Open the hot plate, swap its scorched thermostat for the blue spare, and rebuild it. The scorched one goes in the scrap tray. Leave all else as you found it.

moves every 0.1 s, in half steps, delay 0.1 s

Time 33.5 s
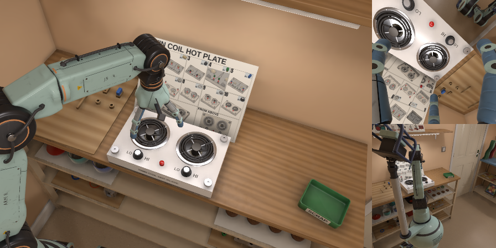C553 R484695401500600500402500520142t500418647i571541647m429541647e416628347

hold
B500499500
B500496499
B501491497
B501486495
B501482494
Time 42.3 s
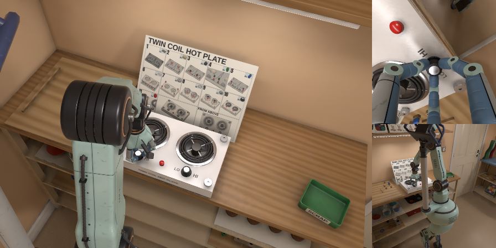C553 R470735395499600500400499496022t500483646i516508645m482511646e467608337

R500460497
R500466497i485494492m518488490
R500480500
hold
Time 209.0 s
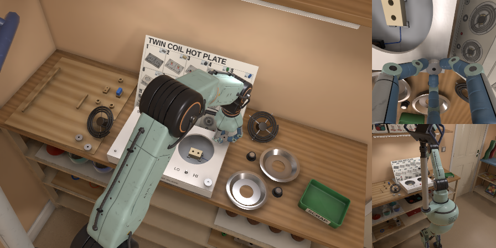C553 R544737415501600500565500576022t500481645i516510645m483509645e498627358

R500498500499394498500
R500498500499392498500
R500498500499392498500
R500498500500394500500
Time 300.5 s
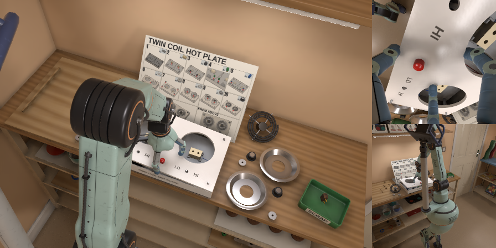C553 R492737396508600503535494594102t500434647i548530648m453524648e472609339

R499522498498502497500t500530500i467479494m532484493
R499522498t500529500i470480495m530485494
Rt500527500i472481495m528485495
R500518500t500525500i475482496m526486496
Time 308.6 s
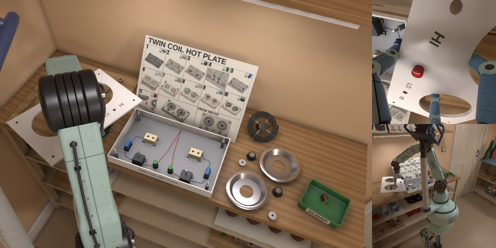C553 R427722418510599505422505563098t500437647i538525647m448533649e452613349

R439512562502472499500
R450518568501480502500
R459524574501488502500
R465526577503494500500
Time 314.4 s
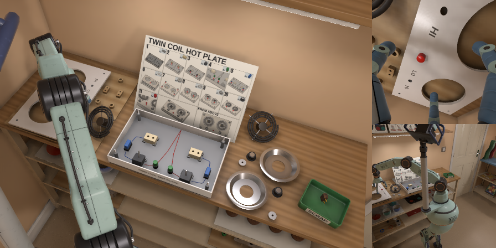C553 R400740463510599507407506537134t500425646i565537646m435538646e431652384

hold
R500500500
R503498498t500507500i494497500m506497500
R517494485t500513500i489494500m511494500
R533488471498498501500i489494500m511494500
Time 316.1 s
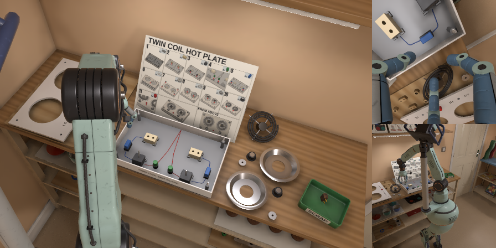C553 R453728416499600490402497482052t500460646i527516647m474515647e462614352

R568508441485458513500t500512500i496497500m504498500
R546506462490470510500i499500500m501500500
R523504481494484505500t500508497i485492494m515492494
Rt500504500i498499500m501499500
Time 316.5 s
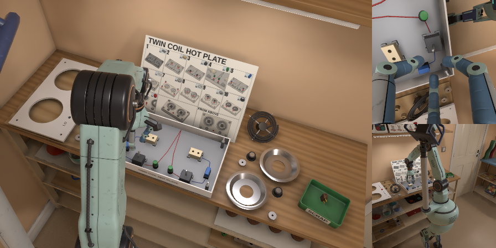C553 R467730403493598480413484454033t500474646i521512647m480512647e468613349

Rt500511496i486492493m514492493
Rt500523489i476486482m524486482
Rt500498501i505503502m495503502
Rt500491505
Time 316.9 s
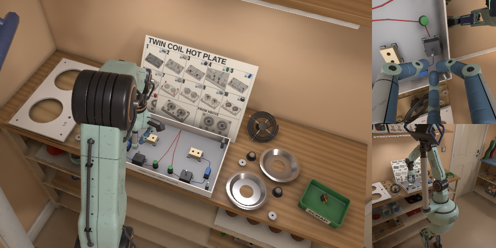C553 R468730402493597478414483452002t500487642i506504640m494503640e468613349

Rt500484506i517511507m483512507
Rm489507503
hold
hold
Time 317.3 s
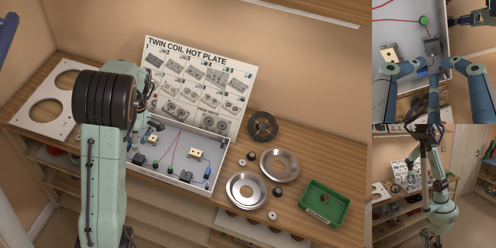C553 R468730402493597478414483452032t500475647i521512646m480512646e468613349

hold
hold
R505510496
R511526492503498500500
R512536489
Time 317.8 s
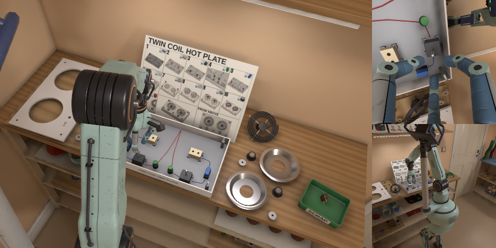C553 R469731402493597478414483452037t500474647i523513646m477513647e468613349

R506536488
R503530493
R501522494
R500512497
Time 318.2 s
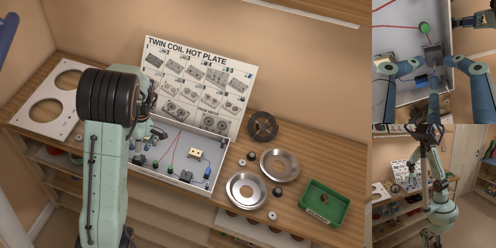C553 R470738400493598479414484451037t500474647i523513646m477513647e469615352

R499504498
hold
R500500500
hold
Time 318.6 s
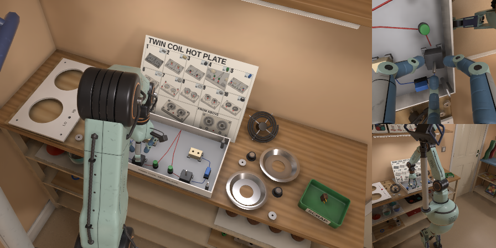C553 R470740399493598479414484451037t500474647i523513646m477513647e469615353

Rt500513500i490495500m510494500
hold
Rt500509500i490494500m510494500
Rt500504500i495497500
Rt500503499i498499499m502499499
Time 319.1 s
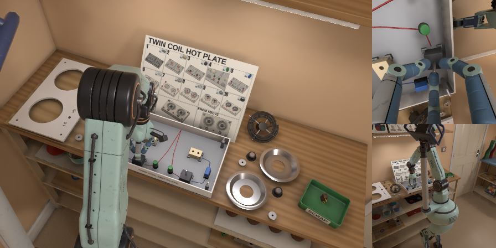C553 R470740399493598479414484451016t500485647i515509647m486508647e469615353

Rt500507497i494497496m506496496
Rt500501500i499499500m501500500
Ri500500501
Ri502501501m498501501
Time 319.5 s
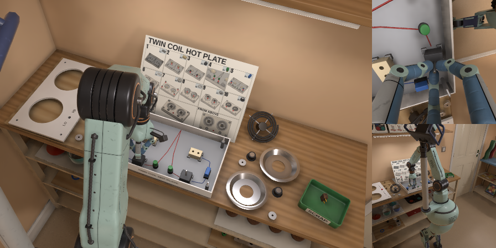C553 R470740399493598479414484451009t500488646i511506646m490506646e469615353

Rt500498500i500500501m499500501
Rt500499500
Rt500505500i497498501m503498501
Rt500505500i496498500m504498500
Rt500505500i495497500m505497500
Rt500504500i495497500m505497500
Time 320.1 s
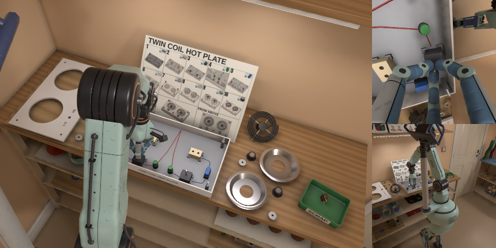C553 R470740399493598479414484451005t500491647i509505647m491505647e469615353

Rt500503499i496498498m504498498
Rt500507496i491495494m509495494
Rt500511493i486492490m514492490
Ri486492490m514492490
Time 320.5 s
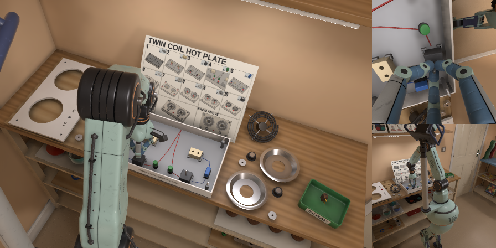C553 R470740399493598479414484451002t500492647i508505647m492504647e469615353

hold
hold
R500496500
R500494500502500499500
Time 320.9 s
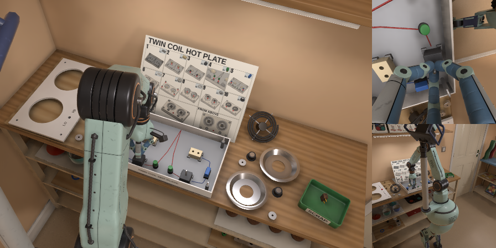C553 R470740399493598479414484451000t500492646i508504646m493504646e469615353

R500492497506500498500
R499494496510500497500
R497494492514500495500
R497496492517502493500
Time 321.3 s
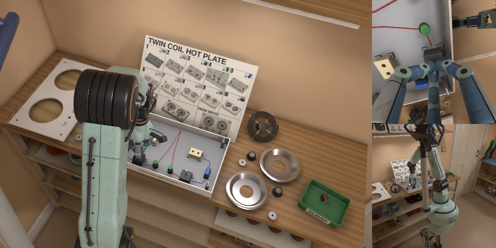C553 R470738399495599485414488451000t500492646i508504646m493504646e469613350

R497496490518502494500
R499496491516502495500
R498496494512500496500
R498498497508500497500
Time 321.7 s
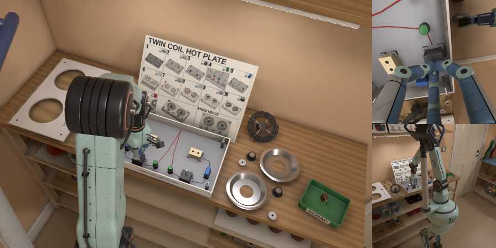C553 R470738397499600497413498451000t500492646i508504646m493504646e468610342

hold
hold
hold
R500500500500502500500
R502502499502504499500
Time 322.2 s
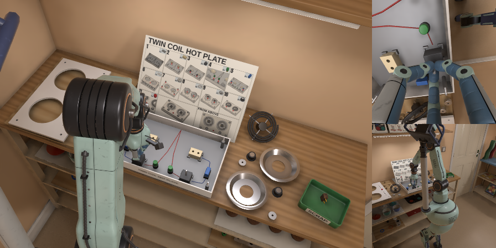C553 R470738397500600500413500451000t500492646i508504646m493504646e467609340

R502502499502506499500
R502502499500506500500
R500504500501504502500
R500506500
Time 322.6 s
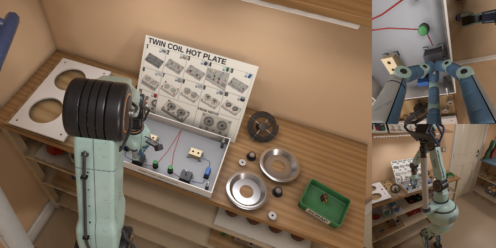C553 R470738397501600500411501454000t500492646i508504646m493504646e467609340

R500506500500502500500
R500506500
R500508500
R500508500
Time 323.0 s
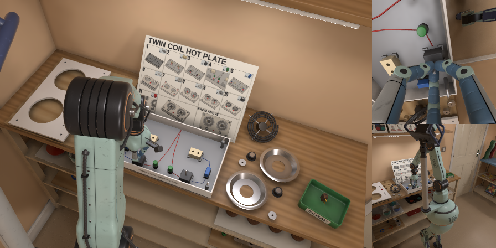C553 R470739397500600501410501456000t500492646i508504646m493504646e468609341

R500504500
R500502500
R500502500
hold
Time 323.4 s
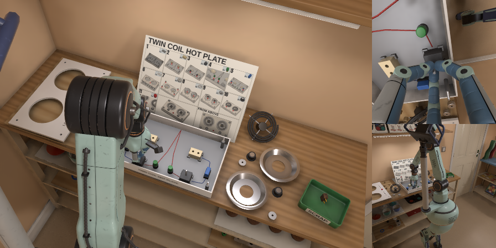C553 R470741397500600501410501456000t500492646i508504646m493504646e468610342

hold
Rt500505497i493496496m507496496
Rt500499500i499500500m501500500
Rt500498500i502501500m498501500
Rt500496500i504502500m497502500
Rt500489500i509505500m491505500
Rt500480500i518510500m481511499
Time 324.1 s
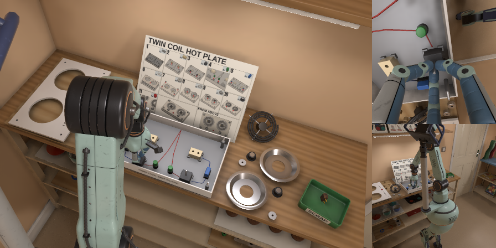C553 R470741397500600501410501456006t500490646i509506647m491505647e468610342

Rt500483500i514508500m485509500
Rt500490500m490506500
hold
hold
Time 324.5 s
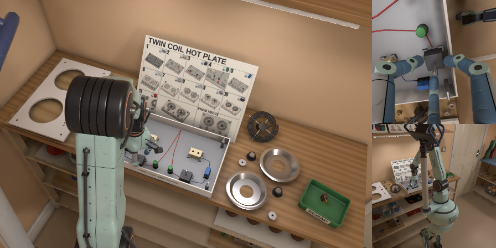C553 R470741397500600501410501456042t500471646i524514646m475515646e468610342

R500488500
R500468500
R499454498
R499450498
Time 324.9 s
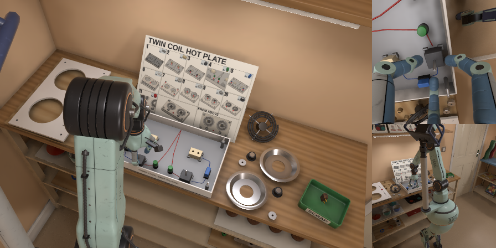C553 R470737397500600501410501456043t500471647i525515646m474515646e467609340

R500462500
R500482500500500500500
hold
hold
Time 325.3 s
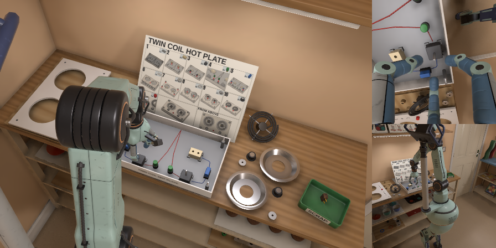C553 R470730397500600501410501456043t500471647i525515646m474515646e467607333

hold
R491500519500504500500t500488500i511506500m490506500
R480498541500510500500t500476500i521512500m480512500
R468496568500516500500t500466500i530517500m471517500
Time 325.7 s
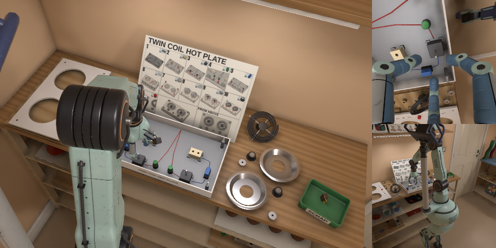C553 R468729399500600501409501458054t500465647i530517647m470518647e467607334

R457492590500522500500t500467500i531518500m469518500
R448494599500526500500t500477499
R442496601501526502500t500488499
R434502597501526502500m496502499
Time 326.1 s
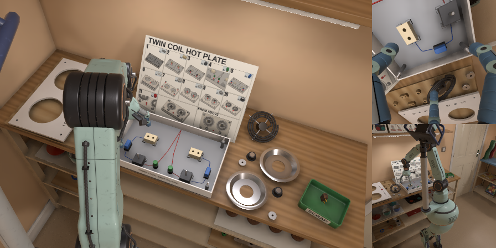C553 R459728419501600500404501474129t500428647i563536647m438536647e464612347

R425506591501528502500
R417510587501528502500
R416512585501528502500
R415514581501528502500
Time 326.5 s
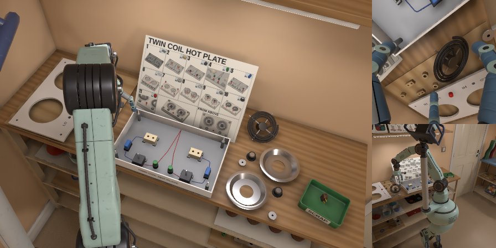C553 R442729439501600500400501494133t500425646i564537647m436537647e458622363

R412516576501528502500
R406520568501526502500
R402526559501524502500
R401528551501524502500
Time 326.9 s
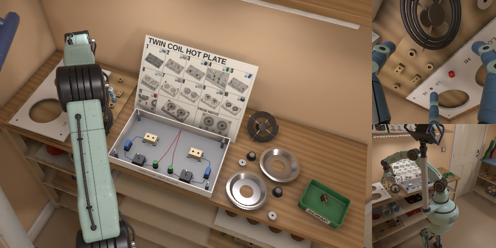C553 R422733455501600499401501515133t500425646i564537647m435537647e447636377

R407526545501524502500
R427522536503518500500
R450516524503512500500
R477506512
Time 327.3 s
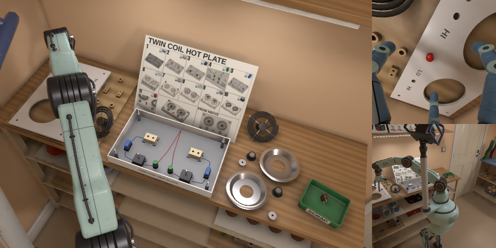C553 R404739464501600499405501530133t500425646i564537647m435537647e436652386

R495502504
R501500502501500502500
hold
R500502500
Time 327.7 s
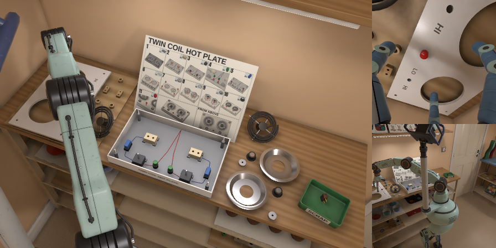C553 R402739465501600500405501532133t500425646i564537647m435537647e434656387

R500514500
R500528500501500502500
R501538502
R501540502
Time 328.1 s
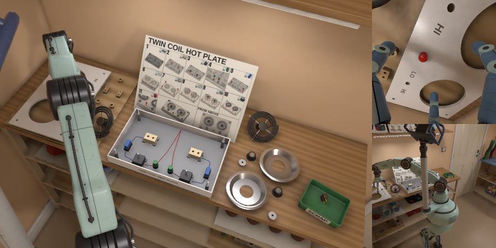C553 R402743465500600500405500532133t500425646i564537647m435537647e434656387

R500532500
R500518500
hold
hold
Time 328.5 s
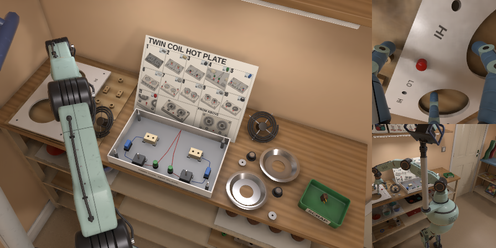C553 R402749465500600500405500532133t500425646i564537647m435537647e434659388

hold
Rt500513500i490495500m510494500
hold
Rt500511500i491495500m510494500
Rt500505500i492495500m504498500
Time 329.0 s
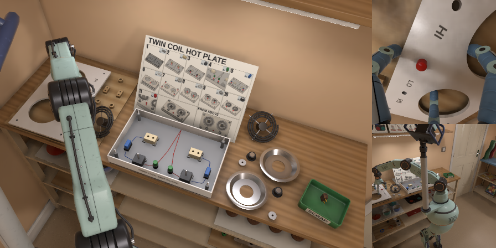C553 R402749465500600500405500532114t500436646i556533647m444532647e434659388

Rt500492500i501500500m501500500
Rt500510502i479488500m522487500
Rt500531499i458475492m544475491
Rt500547493i442466478m558466478
Ri444467479
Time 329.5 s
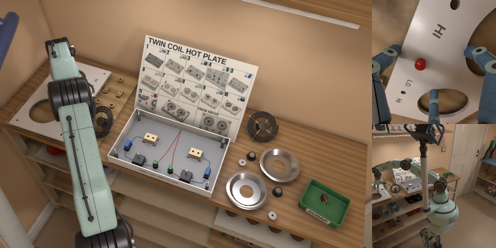C553 R402749465500600501405500532106t500436647i551531647m450530647e434659388

Rt500546493m555467478
R500498500i446466479m554467478
R499496498i447466479
R499486498t500543494i450468482m550468481
R499470498t500541495i453469484m548469483
R499458498t500539496i455470486m545470485
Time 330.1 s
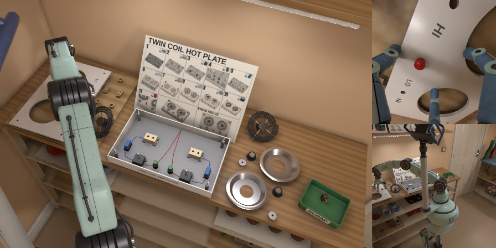C553 R402748465500600500405500532105t500435647i550531647m451530647e434658388

R500454500498500501500t500538496i457471487m543471486
R500466500t500537497i458471488m542472487
R502484499i459471489m541472488
Rt500536498m540472488
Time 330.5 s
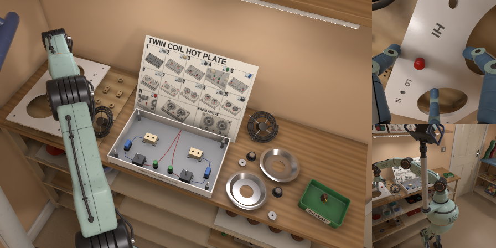C553 R402740464500600499405501532106t500434647i550530647m451530647e434656387

R500496500i460472489
hold
R500490500t500538497i460471489
R502480499502500503500t500539497i459471488m541472487
R506468488502502503500
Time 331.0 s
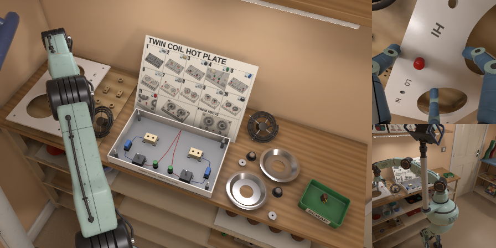C553 R402740464500600499405501532106t500434647i550530647m451529647e434656387

R512458469
R520454446501502502500
R531456423500504500500t500538497i460470488m540471487
R536460410498506501500
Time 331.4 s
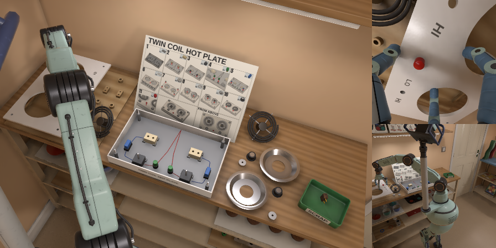C553 R404732458500600501406499533106t500434647i550529647m451529647e437644381

R540462405498506501500
R542464405498508501500t500537498i461471489m538472489
R544466407498510501500
R552472415498518501500t500536498i462473490m536472490
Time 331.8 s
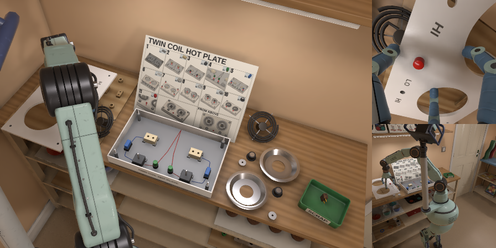C553 R413725438500600501407499538106t500433647i551528647m451528647e445625365

R566478420498530501500
R578484427498540501500i463473490m534473490
R582488433498546501500
R586492435500550500500
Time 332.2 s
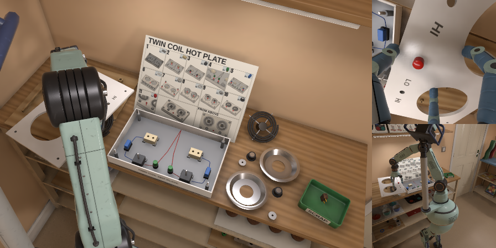C553 R427721420499600501417499556106t500432647i551528647m451528647e454613350

R586492435500550500500t500536499i464474491
R586492438498548501500
R587496442500550500500i465474491m533474491
R590502454500552500500
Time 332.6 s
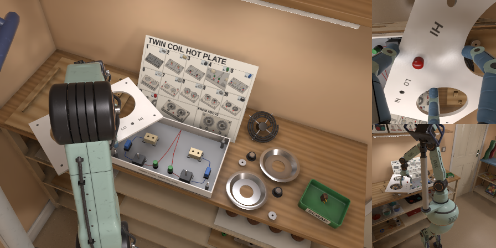C553 R446720406499600501444499583106t500432647i551528647m451527647e462607336

R594508469500554500500t500538498m534474491
R596516482500556500500t500539498i465473491m534473491
R597520487500556500500
R598520489499556498500t500537499
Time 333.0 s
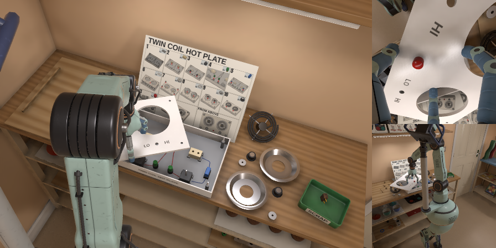C553 R466722398499600501482499598106t500432647i551527647m450527647e466605329

R598520489500556497500
R589524490502550499500
R571530493502540499500t500542497i464472490m535473490
R546532496502528499500i463472489m536473489
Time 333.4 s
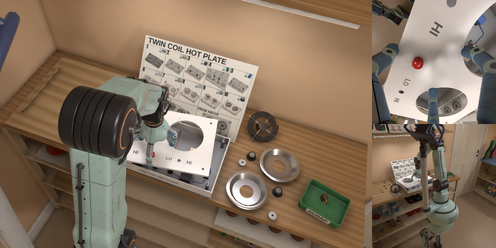C553 R486727395499600501522499597106t500431647i550527648m450526647e470606332

R522528499t500541497
R506518501500504497500t500540498i464472490
Ri465472490m535473490
Rt500539498i466472490m534473490
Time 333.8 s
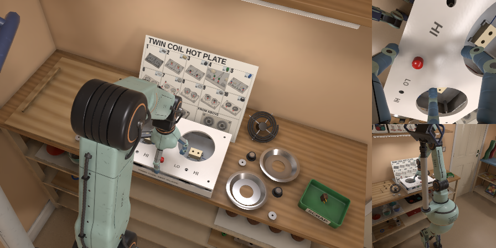C553 R492734395499600501535500594106t500431647i550527648m450526647e473608337

R500496500503498498500
hold
R500496500i466472491m533474491
Rt500538498i467473491m532474491
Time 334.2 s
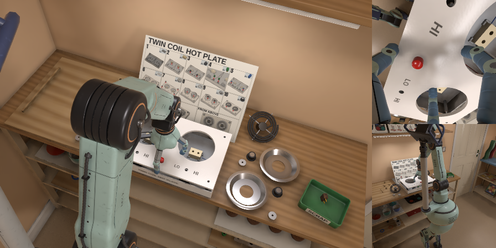C553 R493734395500600501535499594106t500431647i551527648m450526647e472608337

R501498504
R501500504503500498500t500542497i465471490m535472490
R501500504t500540498
R500500503i466472490m533473490
